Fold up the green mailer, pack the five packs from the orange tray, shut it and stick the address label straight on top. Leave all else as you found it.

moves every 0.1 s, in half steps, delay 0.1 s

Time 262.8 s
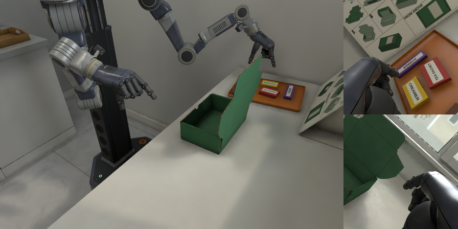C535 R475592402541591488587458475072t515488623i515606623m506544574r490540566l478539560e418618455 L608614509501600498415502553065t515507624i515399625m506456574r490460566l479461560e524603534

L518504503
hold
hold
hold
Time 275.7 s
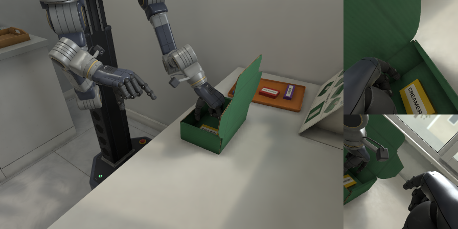C535 R475592402541591488587458475072t515488623i515606623m506544574r490540566l478539560e418618455 L533620420500600500418500557054t515500624i515406625m506457574r490460566l478461559e503605505

L528430551500488500500
L548462577500480500500
L556482593502478501500
L556488598502476501500
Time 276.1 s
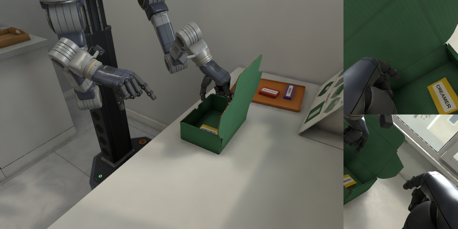C535 R475592402541591488587458475072t515488623i515606623m506544574r490540566l478539560e418618455 L542610435500600500412500547053t515500624i515406625m506457574r490460566l478461559e505606508

L555490600500476500500
L555492600500476500500
L558492599502476501500
L560490593502474501500
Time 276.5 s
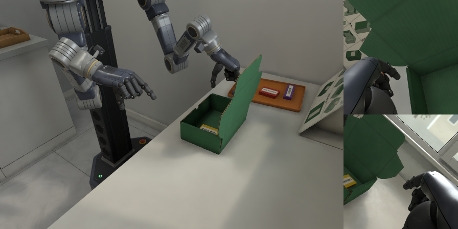C535 R475592402541591488587458475072t515488623i515606623m506544574r490540566l478539560e418618455 L554608456500600499405500530053t515500624i515406625m506457574r490460566l478461559e505609516

L560494584501470498500
L559498571501466498500
L555502554502464501500
L553504538502462501500
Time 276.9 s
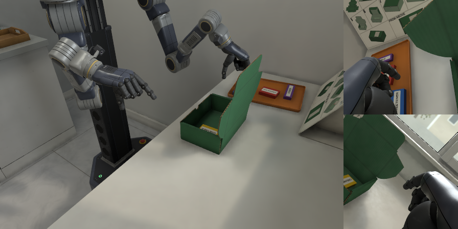C535 R475592402541591488587458475072t515488623i515606623m506544574r490540566l478539560e418618455 L567608471499600500400499506053t515500624i515406625m506457574r490460566l478461559e507609519

L550506530501462498500
L547508529501462498500
L546508524501462498500
L547508522500464500500
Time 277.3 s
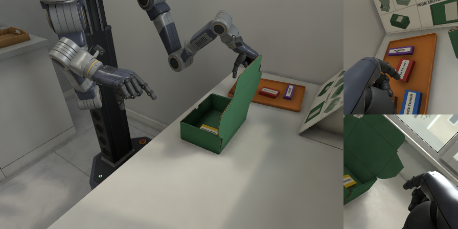C535 R475592402541591488587458475072t515488623i515606623m506544574r490540566l478539560e418618455 L578610477500600500403500477053t515500624i515406625m506457574r490460566l478461559e511607516

L548508520500464500500
L546508520500462500500
L547506518501462498500
L546506520499464497500
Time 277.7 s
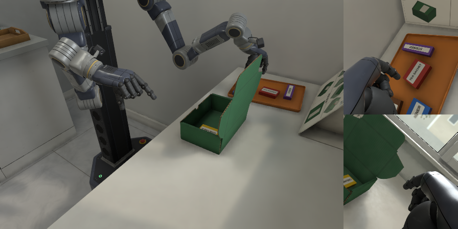C535 R475592402541591488587458475072t515488623i515606623m506544574r490540566l478539560e418618455 L589612481499600500413500450053t515500624i515406625m506457574r490460566l478461559e517602512

L544508519499464497500
L544510519500464500500
L544510519500462500500
L542510518501466498500
